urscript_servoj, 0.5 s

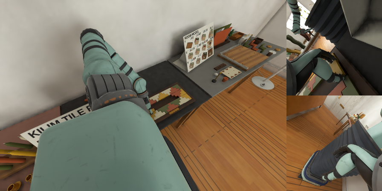R joints 51 64 -78 115 129 -95 -83, 253 -232 65, 0 0 -100, -98 22 0, 65, tips 13 1 105, 18 78 105, 3 78 105. L joints -21 95 -35 126 -69 26 75, 163 331 43, 8 0 -100, -7 100 -1, 47, tips 13 -10 105, 18 -69 105, 3 -69 105. Torso joints 316. Base. Head 66 54. Camera 50 68 634, 19 54 -82, 91 -41 -5
servoj([0.8892, 1.1148, -1.3544, 2.0058, 2.2454, -1.6640, -1.4469]) # right
rq_move(50) # right
set_thumb([0.013, 0.001, 0.105]) # right
set_index([0.018, 0.078, 0.105]) # right
set_middle([0.003, 0.078, 0.105]) # right
servoj([-0.3606, 1.6581, -0.6054, 2.2054, -1.2084, 0.4482, 1.3015]) # left
rq_move(107) # left
set_thumb([0.013, -0.010, 0.105]) # left
set_index([0.018, -0.069, 0.105]) # left
set_middle([0.003, -0.069, 0.105]) # left
set_torso([0.316])
set_base([0.000, 0.000, 0.0000])
set_head([1.1513, 0.9437])

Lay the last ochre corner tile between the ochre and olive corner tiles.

servoj([0.8887, 1.1146, -1.3544, 2.0052, 2.2453, -1.6640, -1.4477]) # right
rq_move(51) # right
servoj([-0.3762, 1.6841, -0.5865, 2.2239, -1.1815, 0.4383, 1.2965]) # left
rq_move(87) # left
set_thumb([0.013, -0.007, 0.105]) # left
set_index([0.018, -0.073, 0.105]) # left
set_middle([0.003, -0.072, 0.105]) # left
set_base([0.000, 0.000, 0.0001])
